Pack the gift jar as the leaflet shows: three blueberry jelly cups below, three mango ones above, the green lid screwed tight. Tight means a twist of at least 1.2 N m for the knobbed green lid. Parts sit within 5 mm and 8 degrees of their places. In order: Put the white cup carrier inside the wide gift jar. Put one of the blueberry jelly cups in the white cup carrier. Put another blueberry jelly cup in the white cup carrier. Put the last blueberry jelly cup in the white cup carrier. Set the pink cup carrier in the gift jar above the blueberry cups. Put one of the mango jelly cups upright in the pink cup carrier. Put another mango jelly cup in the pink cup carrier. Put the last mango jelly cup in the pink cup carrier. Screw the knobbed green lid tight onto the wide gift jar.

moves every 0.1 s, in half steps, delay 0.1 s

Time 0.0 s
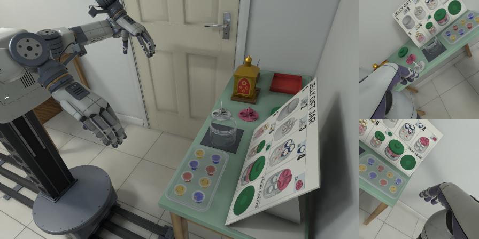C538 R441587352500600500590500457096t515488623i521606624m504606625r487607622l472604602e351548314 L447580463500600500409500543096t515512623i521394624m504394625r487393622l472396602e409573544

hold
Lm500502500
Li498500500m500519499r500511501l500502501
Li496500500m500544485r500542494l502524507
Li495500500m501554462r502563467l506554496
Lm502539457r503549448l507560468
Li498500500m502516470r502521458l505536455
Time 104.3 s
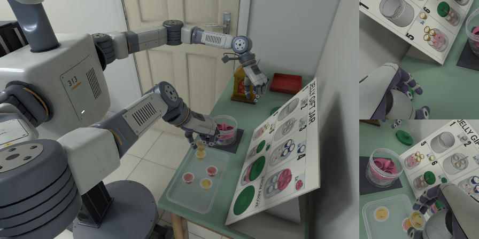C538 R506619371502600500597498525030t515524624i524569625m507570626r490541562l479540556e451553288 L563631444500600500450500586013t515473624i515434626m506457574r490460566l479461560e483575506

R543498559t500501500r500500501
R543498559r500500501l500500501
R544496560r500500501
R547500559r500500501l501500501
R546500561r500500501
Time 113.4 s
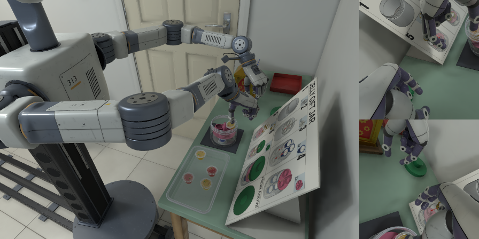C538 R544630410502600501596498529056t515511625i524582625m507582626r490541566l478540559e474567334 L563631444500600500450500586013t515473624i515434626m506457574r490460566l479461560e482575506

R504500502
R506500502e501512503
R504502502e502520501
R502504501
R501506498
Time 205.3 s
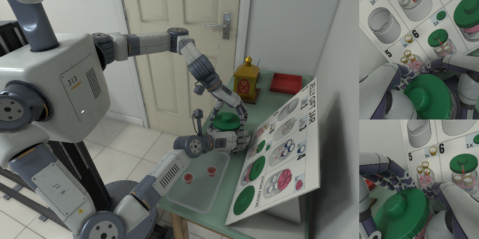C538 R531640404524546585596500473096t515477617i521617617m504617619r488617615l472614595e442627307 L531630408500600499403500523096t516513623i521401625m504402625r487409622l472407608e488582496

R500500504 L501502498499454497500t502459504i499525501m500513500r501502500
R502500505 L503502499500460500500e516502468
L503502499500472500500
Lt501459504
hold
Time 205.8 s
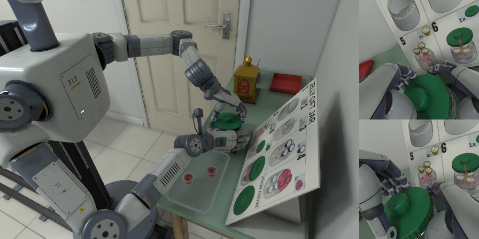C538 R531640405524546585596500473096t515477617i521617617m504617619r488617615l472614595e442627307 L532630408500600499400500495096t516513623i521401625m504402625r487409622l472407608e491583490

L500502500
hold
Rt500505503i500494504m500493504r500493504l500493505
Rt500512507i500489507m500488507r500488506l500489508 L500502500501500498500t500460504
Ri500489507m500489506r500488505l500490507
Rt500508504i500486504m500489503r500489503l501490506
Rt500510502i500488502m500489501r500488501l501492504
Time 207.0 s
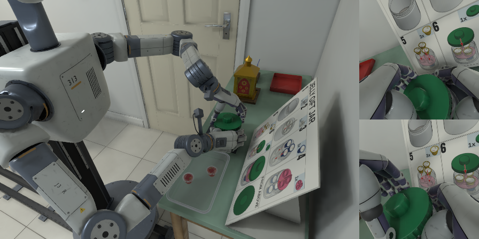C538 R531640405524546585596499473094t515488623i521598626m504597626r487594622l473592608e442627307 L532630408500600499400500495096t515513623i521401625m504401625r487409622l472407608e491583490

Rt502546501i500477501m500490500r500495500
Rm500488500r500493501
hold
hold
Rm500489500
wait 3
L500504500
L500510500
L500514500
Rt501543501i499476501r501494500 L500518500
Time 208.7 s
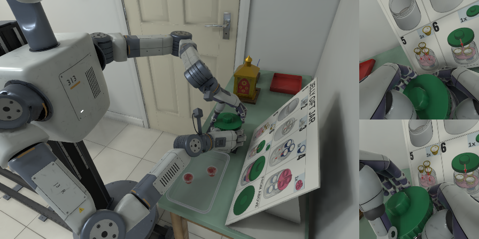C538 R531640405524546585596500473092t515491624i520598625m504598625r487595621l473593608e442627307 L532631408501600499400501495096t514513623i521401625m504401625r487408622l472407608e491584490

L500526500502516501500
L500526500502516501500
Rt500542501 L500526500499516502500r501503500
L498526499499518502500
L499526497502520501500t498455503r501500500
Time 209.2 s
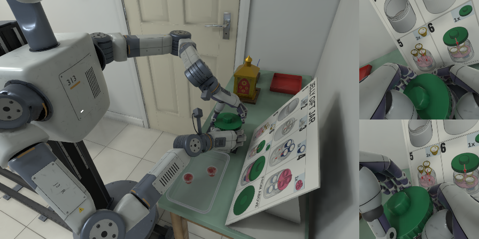C538 R531640404525546585596500472092t515491624i520598625m504598625r487595621l473593608e442627308 L532631408501600498400501505096t520512623i519400625m503402625r487410621l472407608e490583493

L499526497502520501500
L499526497502520501500
Rt499542501i501475502r501493501 L497526497500520500500i502526502m502512500r501502500
L497528497500518500500
hold
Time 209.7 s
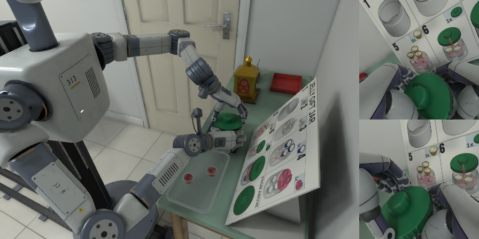C538 R531640404526546585596499471092t515492624i520599625m503598625r487595621l473593608e441628308 L532631408501600499401502516095t526512623i517400624m501403625r487410621l472407608e488583495

Rt498541500m501488500 L495526496502512501500t491455503r501500500
L495526496502514501500
L495526496502514501500
L495528496502514501500
Rt497541500r502494501 L496528494502514501500
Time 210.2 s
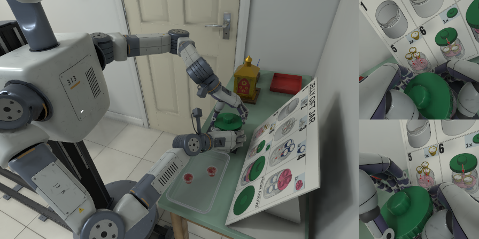C538 R531640404527546584595499470092t515492624i520599625m503598625r487595621l473593608e441628308 L532631408501600499402501520095t528511623i516399624m501403625r487409621l472407608e488583496

L496526494502514501500
L495526496500514500500t490456503r500502500
L495528496500516500500
Rt496541500i501474501m502488500
L496526494502516501500r501500500
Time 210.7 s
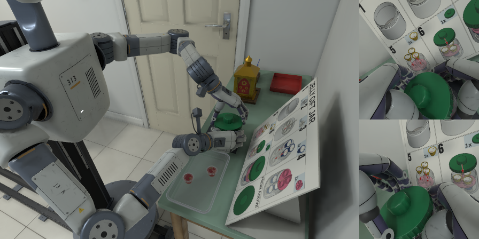C538 R531640404527546584595500470092t515492624i520599625m503599625r487595622l473593608e441628308 L532631408501600498403502523094t531511623i515399624m500403625r487410621l472407608e488583497

hold
L494528493502516501500
hold
Rt495540500 L494526493502516501500
L494526493500516500500
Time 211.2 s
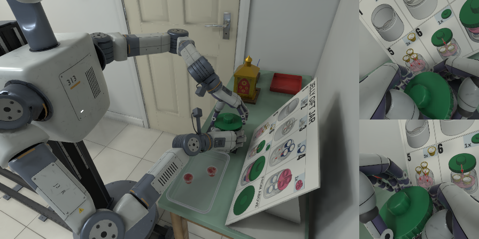C538 R531640404527546584595500469092t515492624i520599625m504598625r487595622l473593608e441628308 L532631408501600499404501527094t532510623i515399624m500403625r487410621l472407608e487583497

L494528493500516500500
L493528495502516501500
L493528495502516501500
L493526495502516501500
L493528495500516500500
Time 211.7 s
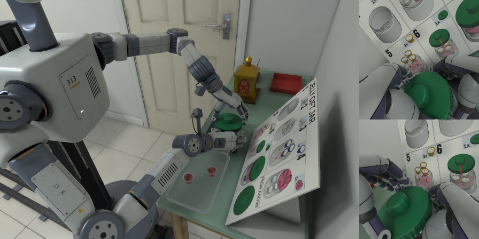C538 R531640403527547584595500470090t513492624i520598625m504598625r487594622l473593608e441628308 L532631408501600499405501531094t533510623i515399624m500403625r487409621l472407608e487583498

L493528495500516500500
L493528495500516500500
L493528495502520501500
L493528495502524501500
L493528495502526501500
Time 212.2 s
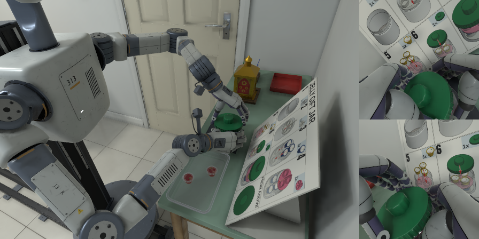C538 R531640403527547584595500469090t513493624i520598625m504597625r487594622l473593608e441628308 L532631408501600499407501536094t534509623i514398623m500403625r487409621l472407608e486583499

L493528495500526500500
R504502502500500500500 L504502502500500500500
Rt498539501r501495500 L504502502
R504504502 Lt484458503r500503500
Lt489458503i503527502r500504500
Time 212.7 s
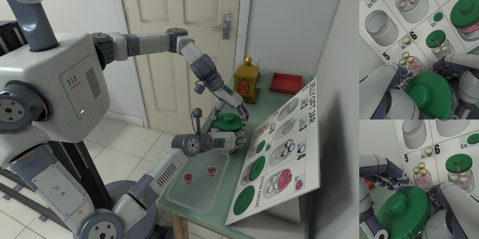C538 R531640403529546584594501467090t512493624i520597625m505597625r488593622l473593608e439631310 L533631408500600499407500537094t533509623i517398624m501402625r487409621l472407608e487582499

hold
Re495508507 L502500501500500500500t490458503i502527502r500502500
Rt499538501m500490501r500495500
Lt492458503m502512500r500501500
hold
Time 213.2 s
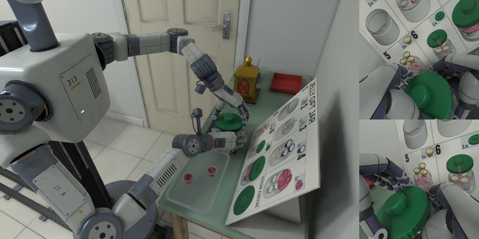C538 R531640403528546584595500468090t513493624i521597625m505597626r488593622l473593608e438632311 L533630408499600499407499536094t532509623i517398624m501402625r487409621l472407608e487582498

L500502500t493458503
Lt496477504i501515502m501507500
Rt500538501i500475501m500490500r500495500 Lt499498500i500501500m500501500r500501500
Lt499502499i500498500m500498500r500498500l500498499
Lt498505498m500496500r500496500l500496498
Rt500538501r500497500 Lt495509496i501493499m501486497r500485500l500490495
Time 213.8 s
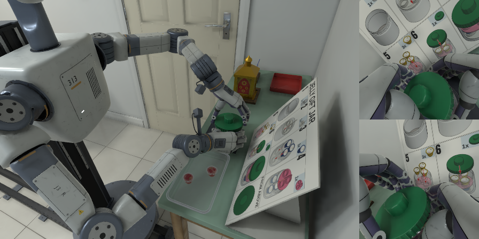C538 R531640403528547584595500469090t514493624i521597625m505597626r488592621l473593608e438632311 L533631408500600499407500537096t533512622i516395623m501400625r487407621l473407608e487582499

Lt490517491i503481490m502480492r501476494l499476485
Lt487513492i504484491m502484492r501480493
Lt489505497i503494495
Lt493500500r500493496l500495496
Lt496500500m501499499
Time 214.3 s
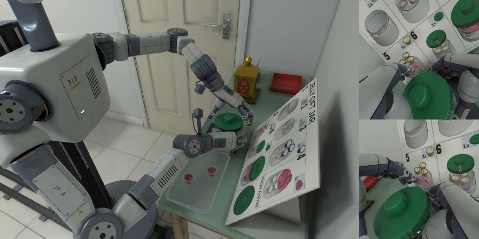C538 R531640403527547584595500469090t514493624i521597625m505597626r488593621l473593608e438632310 L533631408500600499407500537096t518526615i520381617m503380617r488382614l472384593e486582499

Lm501500500l500499499
hold
Rt501538501i500474501m499490500 L500500500500502500500t499500500i501500500
L500500500500504500500
L500490500501504498500
L500470500
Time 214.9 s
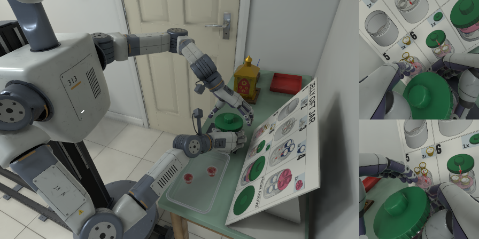C538 R531640403527547584595500469090t514493624i521597625m505597626r488593621l473593608e438632310 L533631408500600499408500539096t515526615i521380616m504380617r488379613l472384593e486582499

L499446502
L499430502
L497436501
L498462499
hold
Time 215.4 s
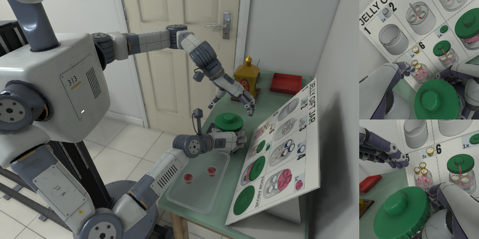C538 R531640403527547584595500469090t514493624i521597625m505597626r488593621l473593608e438632310 L532617409501600499408501539096t515526615i521380616m504380617r488379613l472384593e487577499

Rt502537501r500498501
hold
Rt501530503i499479502m499492500r500498500 L501500503500502500500
Rt500511502i500492501m500497500r500499500 L502494516500506500500
Rt500499500i500501500m500501500r500501500 L505488535500512500500
Rt500497500i500503500m500503500r500503500l500503499 L505478556499518502500
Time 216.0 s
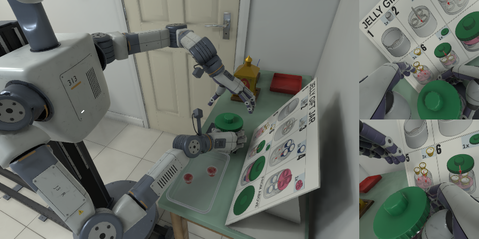C538 R531640403527547584595500469091t515492624i521598625m505597626r488593622l473593608e438632310 L533616410501600499409501541096t515526615i521380616m504380617r488379613l472384593e485577502

R500498500t500496499i500505500m500505500r500505500l500505498 L503472566499522502500e459482557
R495490491t500489495i500516494m500516495r500518496l500515492 L502472568500524500500
R491480481t502485492i500518491m500515494r500522493l500519488 L500478563500526500500
R485468468t500489493i500512492m499513493 L497488553500528500500
R481462462i500505495m499507495r500509495 L496494546500528500500
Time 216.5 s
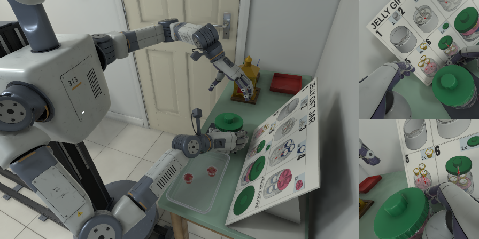C538 R530638401527547584595500469096t516478618i521614621m505614621r488614617l473611598e438631307 L533610426500600499419501559096t515526615i521380616m504380617r488379613l472384593e475574515

R478460458i500503497l499504497 L496498540500528500500
R478462460i500502498m500502499r500502499 L497498538500528500500
R476462459 L496498535500528500500
R473462461 L496498535500528500500
R472462458 L498498532500526500500
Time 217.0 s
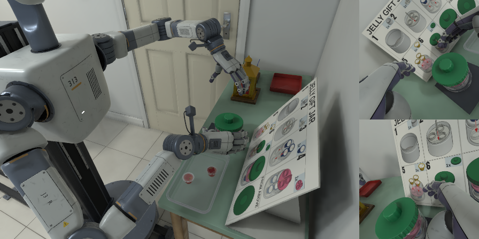C538 R524628391527547584595500469096t515475615i521618616m504619617r488620614l472615594e434626296 L532610435500600499436501577096t515526615i521380616m504380617r488379613l472384593e469574521

R472462458 L498498530500524500500
R476466459 L498500521502518501500
R479470463 L498502516501514503500
R483476469
R487482479 L500500504
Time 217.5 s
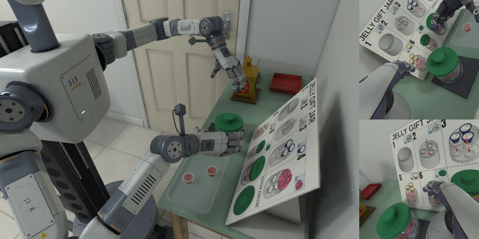C538 R518620381527547584595500469096t515475615i521619616m504619617r488620614l472615594e429620286 L532610441500600499450500586096t515526615i521380616m504380617r488379613l472384593e466575522

R491490490
hold
hold
hold
hold
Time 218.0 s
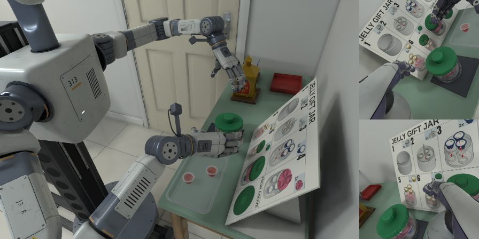C538 R517618379527547584595500469096t515475615i521619616m504619617r488620614l472615594e428618285 L532609441499600499450500586096t515526615i521380616m504380617r488379613l472384593e466575522

hold
hold
hold
hold
hold
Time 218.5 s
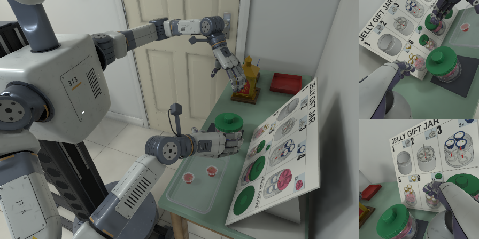C538 R517618379527547584595500469096t515475615i521619616m504619617r488620614l472615594e428618285 L532609441499600499450500586096t515526615i521380616m504380617r488379613l472384593e466575522

done
